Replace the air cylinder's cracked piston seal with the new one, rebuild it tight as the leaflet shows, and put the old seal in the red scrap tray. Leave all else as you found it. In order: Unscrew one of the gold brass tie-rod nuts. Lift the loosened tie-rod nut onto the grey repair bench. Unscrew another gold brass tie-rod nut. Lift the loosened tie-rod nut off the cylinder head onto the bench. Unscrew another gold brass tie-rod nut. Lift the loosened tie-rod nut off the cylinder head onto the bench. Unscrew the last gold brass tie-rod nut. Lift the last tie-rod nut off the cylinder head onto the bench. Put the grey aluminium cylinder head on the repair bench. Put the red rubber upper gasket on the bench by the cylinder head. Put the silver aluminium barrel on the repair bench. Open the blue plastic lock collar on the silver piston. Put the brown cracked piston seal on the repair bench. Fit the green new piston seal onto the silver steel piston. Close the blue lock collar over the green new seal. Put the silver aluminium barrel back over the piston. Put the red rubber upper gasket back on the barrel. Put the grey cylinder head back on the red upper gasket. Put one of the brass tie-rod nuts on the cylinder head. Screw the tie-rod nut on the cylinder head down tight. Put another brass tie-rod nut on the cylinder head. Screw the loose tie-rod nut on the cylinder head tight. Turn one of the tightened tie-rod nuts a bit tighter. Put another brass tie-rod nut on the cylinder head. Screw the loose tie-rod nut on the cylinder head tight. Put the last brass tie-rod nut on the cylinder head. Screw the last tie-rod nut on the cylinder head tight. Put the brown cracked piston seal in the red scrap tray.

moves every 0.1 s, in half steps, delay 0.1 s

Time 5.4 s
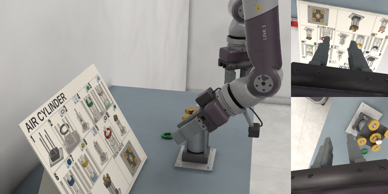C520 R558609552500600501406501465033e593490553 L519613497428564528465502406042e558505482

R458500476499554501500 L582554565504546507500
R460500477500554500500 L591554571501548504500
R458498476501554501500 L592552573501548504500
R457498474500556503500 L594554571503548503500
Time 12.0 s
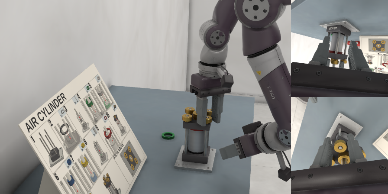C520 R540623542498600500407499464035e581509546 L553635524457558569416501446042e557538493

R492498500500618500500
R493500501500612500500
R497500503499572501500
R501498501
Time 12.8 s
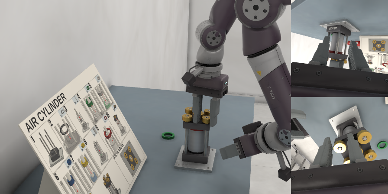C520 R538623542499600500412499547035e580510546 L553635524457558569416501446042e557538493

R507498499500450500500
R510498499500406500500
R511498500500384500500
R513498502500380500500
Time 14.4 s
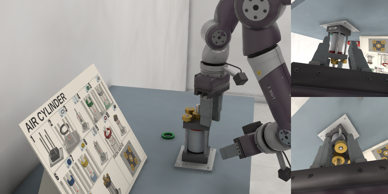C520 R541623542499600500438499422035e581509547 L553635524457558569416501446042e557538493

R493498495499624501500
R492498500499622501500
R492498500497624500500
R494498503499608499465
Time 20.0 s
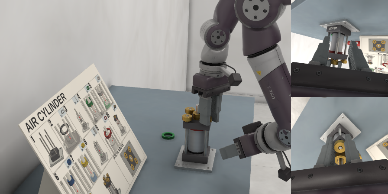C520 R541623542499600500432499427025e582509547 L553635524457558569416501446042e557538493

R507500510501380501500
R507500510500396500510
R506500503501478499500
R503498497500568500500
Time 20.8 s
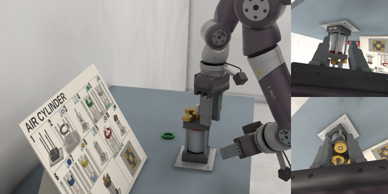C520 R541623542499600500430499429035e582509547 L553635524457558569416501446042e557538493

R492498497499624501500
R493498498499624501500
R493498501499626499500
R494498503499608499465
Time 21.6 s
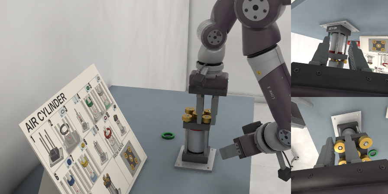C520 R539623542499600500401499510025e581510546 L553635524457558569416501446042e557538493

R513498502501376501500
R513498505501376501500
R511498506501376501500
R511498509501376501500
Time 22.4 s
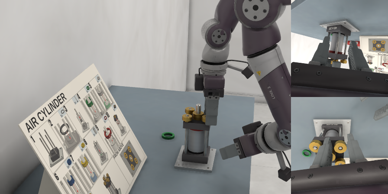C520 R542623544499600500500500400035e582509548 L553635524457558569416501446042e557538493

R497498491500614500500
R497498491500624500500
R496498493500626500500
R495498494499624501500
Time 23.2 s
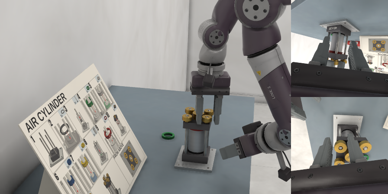C520 R539623541499600500401499511035e582510546 L553635524457558569416501446042e557538493

R500498503500524500500
R508500500500434500500
R511500500500386500500
R513500502500374500500
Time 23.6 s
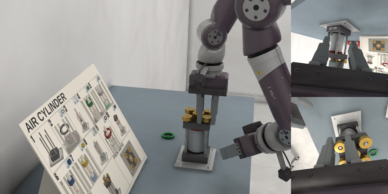C520 R539623541499600500401499511024e581510546 L553635524457558569416501446042e557538493

R513500505500374500500
R511500506500376500500
R511500509501376501500
R510500510501376501500
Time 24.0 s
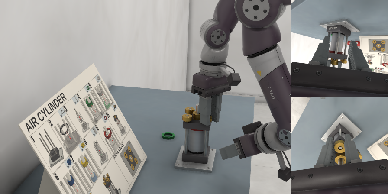C520 R541623542499600500422499437024e582509547 L553635524457558569416501446042e557538493

R507500510500374500500
R505500512500392500510
R504500504500474500500
R502498496500564500500
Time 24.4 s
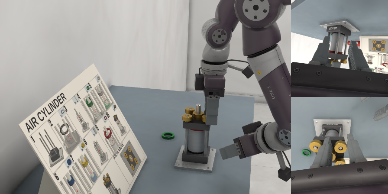C520 R542623544498600499501499400034e583509548 L553635524457558569416501446042e557538493

R499498490500610500500
R497498491500620500500
R496498493500622500500
R495498494500620500500
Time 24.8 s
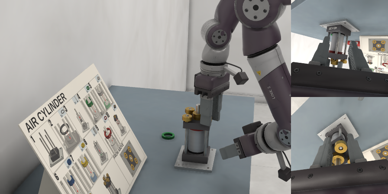C520 R541623542499600500431499428034e582509547 L553635524457558569416501446042e557538493

R493498495497618500500
R493498498497620500500
R492498500499622501500
R493498501500612500500
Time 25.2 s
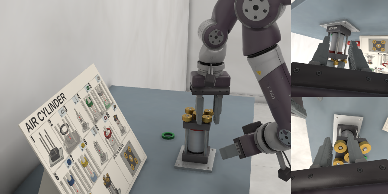C520 R539623542499600500400499505034e582510546 L553635524457558569416501446042e557538493

R496498501500572500500
R500498500500526500500
R503498500
hold
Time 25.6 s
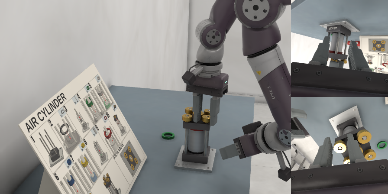C520 R538623542499600500412499547034e581511546 L553635524457558569416501446042e557538493

R504498502500492500466
R507500499500452500500
R510500499501408501500
R514498501501386501500
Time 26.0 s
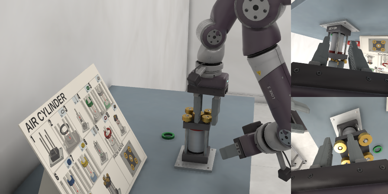C520 R539623541499600500403499525034e581510546 L553635524457558569416501446042e557538493

R513496502500382500500
R514498503501380499500
R514498506500380500500
R512498508501380499500
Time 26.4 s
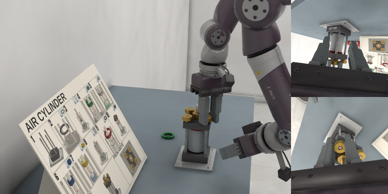C520 R540623542498600500418498443025e582509546 L553635524457558569416501446042e557538493

R511498509501380499500
R510498510501382499500
R507498510503396500510
R507498505503476500500
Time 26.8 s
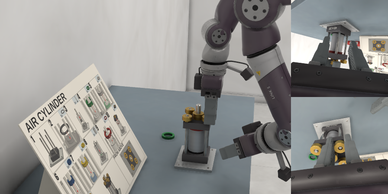C520 R541623543498600499489499401026e583509547 L553635524457558569416501446042e557538493

R502496496500566500500
R500498492499616499500
R496498493500626500500
R493498493500622500500
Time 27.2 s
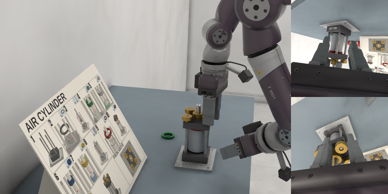C520 R542623543499600500446499416035e583509547 L553635524457558569416501446042e557538493

R493498493500622500500
R493498495500624500500
R493498498499626501500
R493498501499624501500
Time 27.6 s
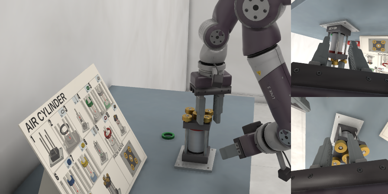C520 R540623542499600500401499489035e582510546 L553635524457558569416501446042e557538493

R494498503499606501465
R500498500500524500500
R507498499500434500500
R513498499500386500500
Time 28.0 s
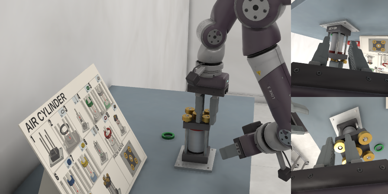C520 R538623542499600500408499538025e582510546 L553635524457558569416501446042e557538493

R514498501500374500500
R514498503500376500500
R513498505501378501500
R512498508501376501500
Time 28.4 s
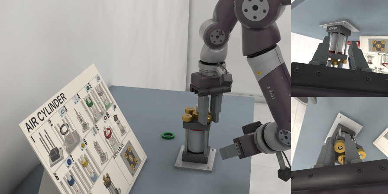C520 R540623542499600500410499456025e582509547 L553635524457558569416501446042e557538493

R511498509500376500500
R510498510501378499500
R510498510503394500510
R505498506500474500500
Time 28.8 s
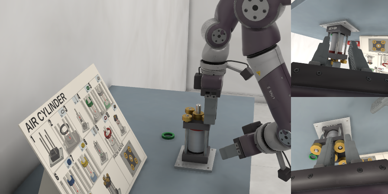C520 R541623543498600500479499402025e583509547 L553635524457558569416501446042e557538493

R500498497500558500500
R496498493500606500500
R495500494500616500500
R493498498500616500500
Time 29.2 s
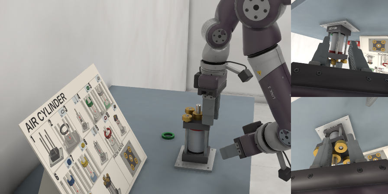C520 R541623543498600500460499409035e583509547 L553635524457558569416501446042e557538493

R496498501499602499465
R501498501500520500500
R507498505500436500500
R507498505500388500500
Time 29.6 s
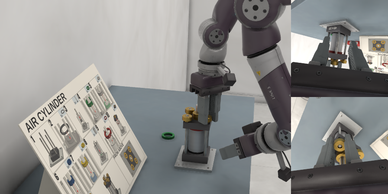C520 R540623543499600500421499439024e582510547 L553635524457558569416501446042e557538493

R507498507500386500500
R505494506501426501500
R506490503500470500500
R504490502500494500500
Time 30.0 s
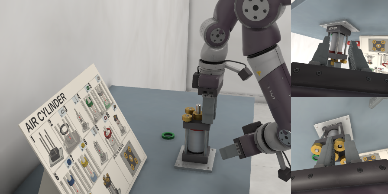C520 R540622543498600500470499404024e583509548 L553635524457558569416501446042e557538493

hold
hold
R504464502500502500500
R506428503500506500500
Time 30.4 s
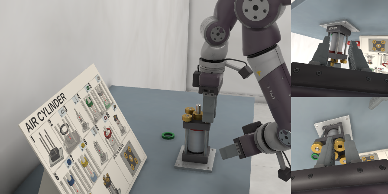C520 R540622543498600500473499404024e583508548 L553635524457558569416501446042e557538493

R511406509500516500500
R518410519500528500500
R534442548500534497500
R548480575500536497500
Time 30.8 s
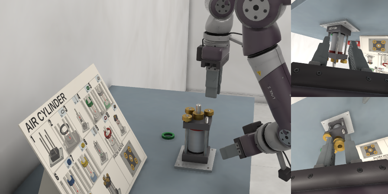C520 R543604546497600500460499408024e590496549 L553635524457558569416501446042e557538493

R556510590499536499500
R558526588500536500500
R552548577501538499500
R543568561503536500500
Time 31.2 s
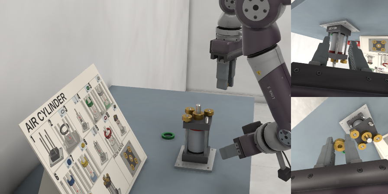C520 R554607564499600499438498422024e595492559 L553635524457558569416501446042e557538493

R532586546503536500500
R526598536501536501500e461566534
R520602530501536501500e459576530
R519600529501536501500e463580531
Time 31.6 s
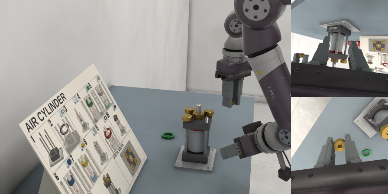C520 R560625573499600500420499440024e589502567 L553635524457558569416501446042e557538493

R519602529501536501500
R519598526500532503500
R515586519500520503500
R508568512
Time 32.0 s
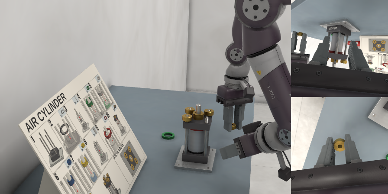C520 R564646579499600499408499461024e583520573 L553635524457558569416501446042e557538493

R504546504
R503528500
R501512499
hold
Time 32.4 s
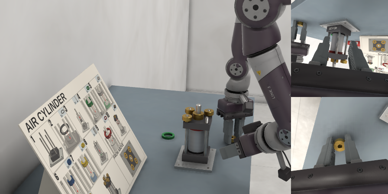C520 R564655580498600500408499462024e581530575 L553635524457558569416501446042e557538493

hold
hold
R501502499500500500511
hold
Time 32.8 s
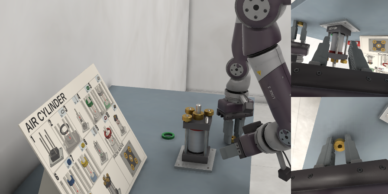C520 R564655580498600500408498462024e581530575 L553635524457558569416501446042e557538493

hold
hold
R499478499500504500500
R494442497500510500500
